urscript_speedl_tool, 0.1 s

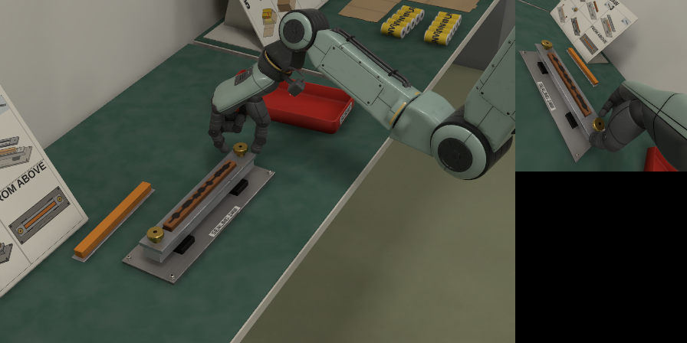R -63 810 1140, 1 100 0, -100 1 6, 24, tips 19 26 149, 19 86 150, 8 52 89, -13 48 80. Camera 1737, -2 61 79, 100 4 0

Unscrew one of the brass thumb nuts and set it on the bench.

speedl(in_tool([0.000, 0.005, -0.002, 0.00, 0.00, 1.11]), a=5)
rq_move(202)
set_thumb([0.000, 0.000, 0.000])
set_index([0.000, 0.000, 0.000])
set_middle([0.000, 0.000, 0.000])
set_ring([0.000, 0.000, 0.000])
